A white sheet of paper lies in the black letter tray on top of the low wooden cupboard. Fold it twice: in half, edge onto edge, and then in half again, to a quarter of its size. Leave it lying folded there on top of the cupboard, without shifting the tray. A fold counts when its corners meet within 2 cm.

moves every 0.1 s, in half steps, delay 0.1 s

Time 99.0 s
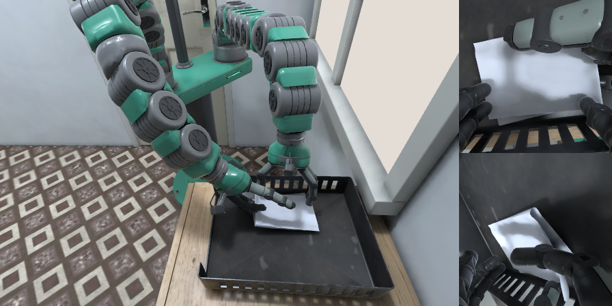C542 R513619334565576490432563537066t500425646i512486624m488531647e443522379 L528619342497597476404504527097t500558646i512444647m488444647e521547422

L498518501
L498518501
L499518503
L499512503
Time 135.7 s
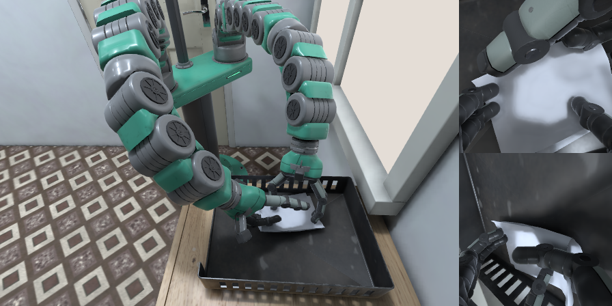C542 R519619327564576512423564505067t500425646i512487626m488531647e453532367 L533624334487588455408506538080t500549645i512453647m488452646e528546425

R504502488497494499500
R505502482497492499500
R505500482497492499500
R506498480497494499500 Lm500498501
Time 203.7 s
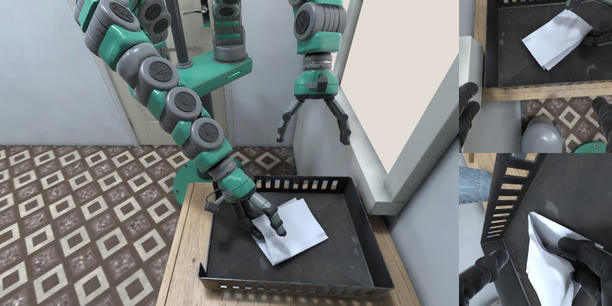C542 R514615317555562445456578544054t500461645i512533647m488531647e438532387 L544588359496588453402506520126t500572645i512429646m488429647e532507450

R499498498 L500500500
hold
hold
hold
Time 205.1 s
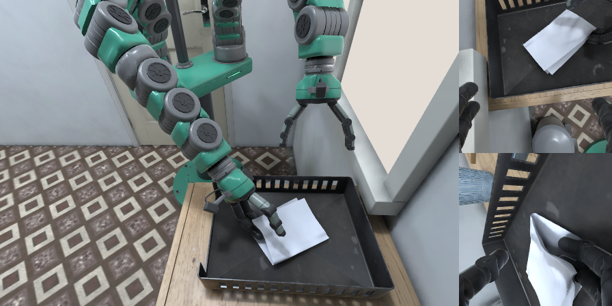C542 R514615317556562445456579544054t500461645i512533647m488531647e437533387 L545589354499588453406515530126t500572645i512429646m488429647e530510447

L512514455496526474500
L510512456496526474500
L512514455496528474500
L512512455496528474500
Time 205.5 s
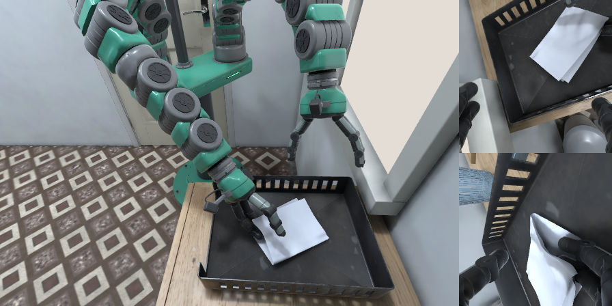C542 R514615317556562445456579544054t500461645i512533647m488531647e437533387 L548592345505587451418531547126t500572645i512429646m488429647e527517439

L512514455496526474500
L512514455494526475500
L510514456494528475500
L513514456496528474500
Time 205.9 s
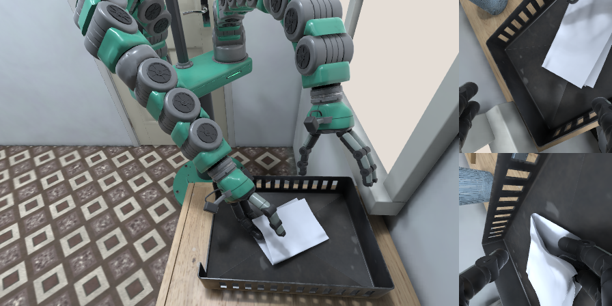C542 R514615317556562445456579544054t500461645i512533647m488531647e437533387 L550594335510584447436546561126t500572645i512429646m488429647e525526433

L508516457496526474500
L508522460495524477500
L506534468496518483500
L501552476498512489500
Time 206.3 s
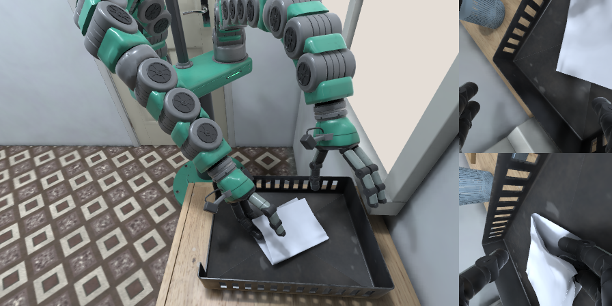C542 R514615317556562445456579544054t500461645i512533647m488531647e437533387 L552598326514581443457556570126t500572645i512429646m488429647e525535427

L498558485
R500500500499502498500 L495556492
R498502501506512494500 L494548494
R495504503514522489500 L493538497
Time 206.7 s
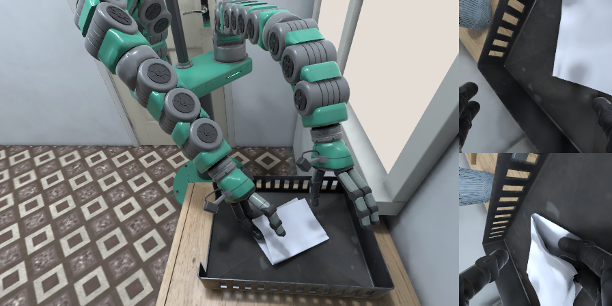C542 R514615317555561444458579544054t500461645i512533647m488531647e437533388 L551610323515581443461558571126t500572645i512429646m488429647e525545424

R494504506518528484500e508492502 L497524499
R494504506518530484500e508492502
R496506505518530484500e513490501
R499506506516528485500e517490501
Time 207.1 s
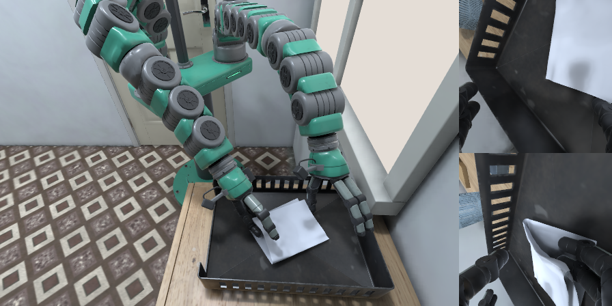C542 R512616318550563441477576561054t500461645i512533647m488531647e438533388 L551614323515581443461558571126t500572645i512429646m488429647e525548423

R505504511512528490500
R508502516508528495500
R515500519501522502500
R518498521494514509500
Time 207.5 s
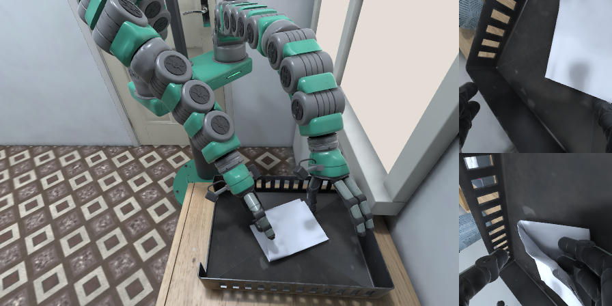C542 R513617320543564437495572569054t500461645i512533647m488531647e442531390 L551614323515580442461558571126t500572645i512429646m488429647e525548424

R520498520487500517500
R520496516484488524500
R519496512482482528500e549480509
R515496509481484526500e544482510
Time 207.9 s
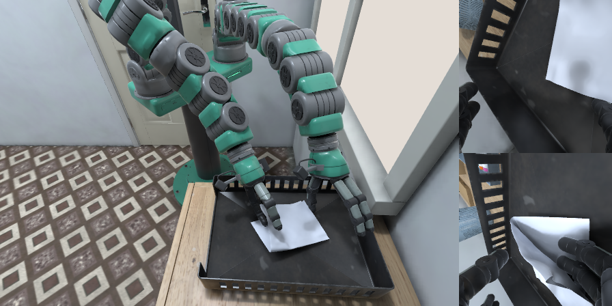C542 R517616324536563431484577562054t500461645i512533647m488531647e450529393 L551614323515580442461558571126t500572645i512429646m488429647e525548423

R509496506488490515500
R504498502496496505500
hold
hold
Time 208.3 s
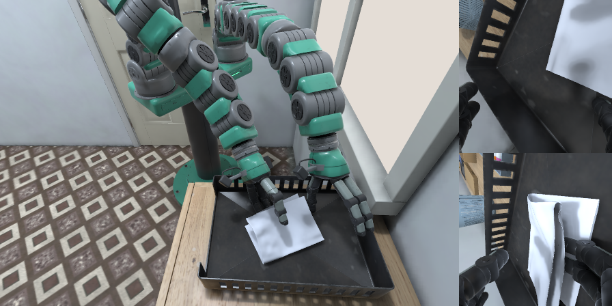C542 R519615325535561429473579555054t500461645i512533647m488531647e456526394 L551614323515580442461558571126t500572645i512429646m488429647e525548424

hold
hold
R503500501
hold
R501500502
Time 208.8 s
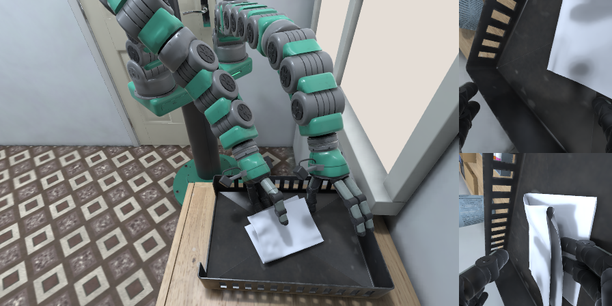C542 R519615325535561429473579555054t500461645i512533647m488531647e456526394 L551614323515580442461558571126t500572645i512429646m488429647e525548424

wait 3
Rt500502500i500498500m500499500
Rt500517501i500490502m500490502
Rt500513503i500492503m500491502
Rt500514502i500491502m500490501
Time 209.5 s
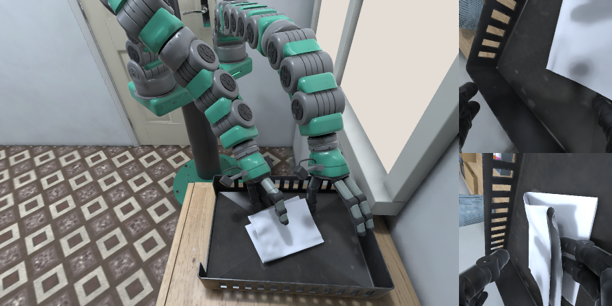C542 R519615325535561429473579555049t500464645i512531647m488529647e456526394 L551614323515580442461558571126t500572645i512429646m488429647e525548424

Rt500515500i500488500m500487499
Rt500517498i500486498m500487498
Ri500486498m500488498
Ri500490498
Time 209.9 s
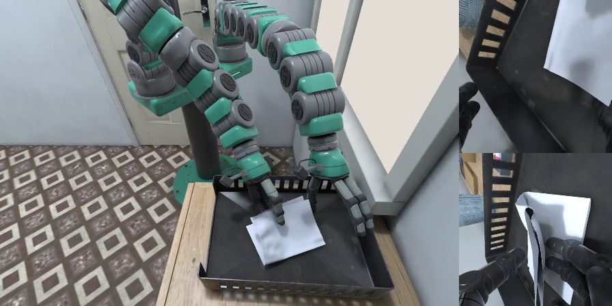C542 R519615325535561429473579555016t500484647i512518648m488515648e456526394 L551614323515580442461558571126t500572645i512429646m488429647e525548424

hold
hold
hold
L501494502
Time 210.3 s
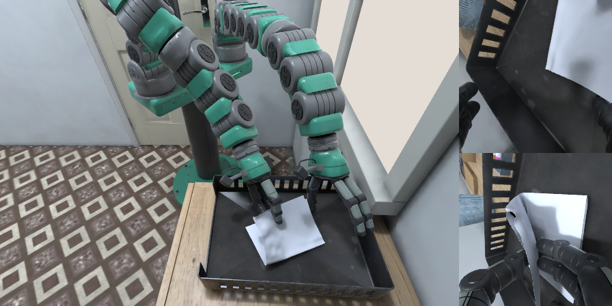C542 R519615325535561429473579555001t500491646i512509647m488508647e456526394 L551614323515580442461558571126t500572645i512429646m488429647e525548424

L504470510497500499500
L505442518498498501500
L505424535500494507500
R500498500501500502500 L505422549501486516500
